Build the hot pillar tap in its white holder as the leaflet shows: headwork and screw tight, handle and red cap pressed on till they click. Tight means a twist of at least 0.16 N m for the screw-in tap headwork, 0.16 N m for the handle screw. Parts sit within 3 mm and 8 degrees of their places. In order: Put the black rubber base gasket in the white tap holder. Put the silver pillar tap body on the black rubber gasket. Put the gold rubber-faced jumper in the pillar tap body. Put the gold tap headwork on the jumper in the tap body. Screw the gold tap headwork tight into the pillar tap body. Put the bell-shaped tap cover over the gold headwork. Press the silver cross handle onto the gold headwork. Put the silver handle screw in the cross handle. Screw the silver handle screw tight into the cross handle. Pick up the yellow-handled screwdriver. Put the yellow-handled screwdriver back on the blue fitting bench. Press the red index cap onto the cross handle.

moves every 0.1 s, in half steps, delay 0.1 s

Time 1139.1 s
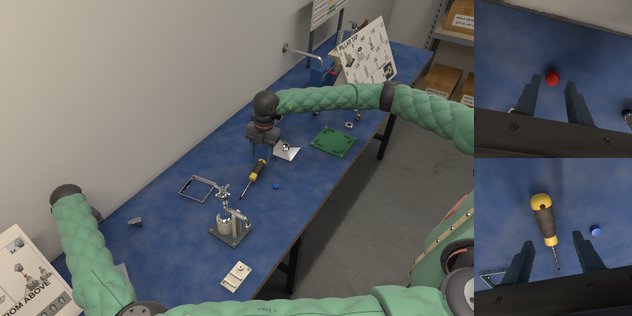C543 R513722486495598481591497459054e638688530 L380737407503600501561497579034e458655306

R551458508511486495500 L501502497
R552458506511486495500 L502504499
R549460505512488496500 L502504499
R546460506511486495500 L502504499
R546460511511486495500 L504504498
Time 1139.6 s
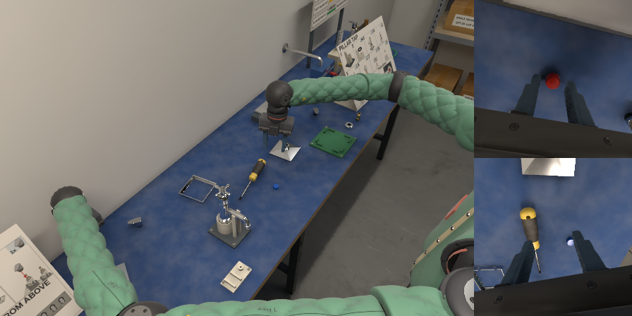C543 R527711488501600492596497471054e644680534 L380739406503600501561497579034e458656306

R536466509509490496500 L504504498
R527478505505494497500 L504502498
R514488502
hold
hold
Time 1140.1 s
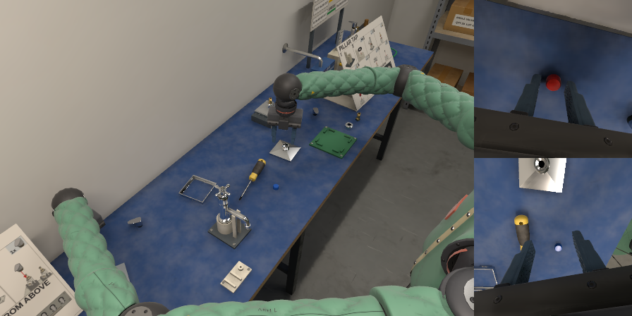C543 R533705490503600498597496478054e649676536 L380741406503600501561497579034e459657306

L502496499500498500497
L503498501
L503500501
L503502501
L502500499
hold
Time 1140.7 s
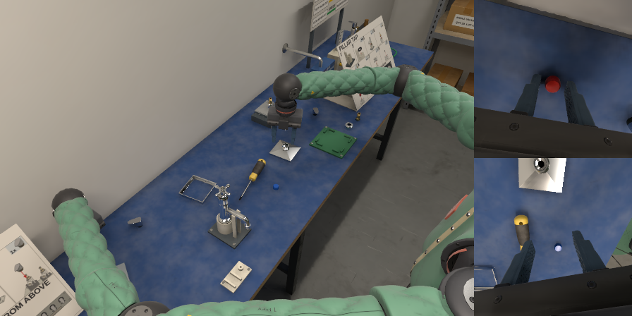C543 R533705490504600497597496478054e649676536 L380742407503600501561497580034e459657307

L502498499
hold
hold
L503498501
L503500501
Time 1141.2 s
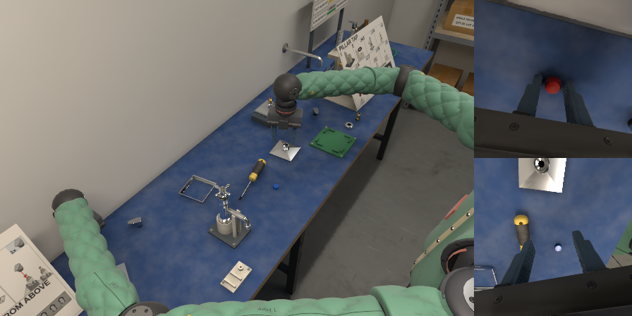C543 R533705490504600497597496478054e649676536 L380742406503600501561497580031e459658307

L502500499
L502500499
hold
L504496498
hold
hold
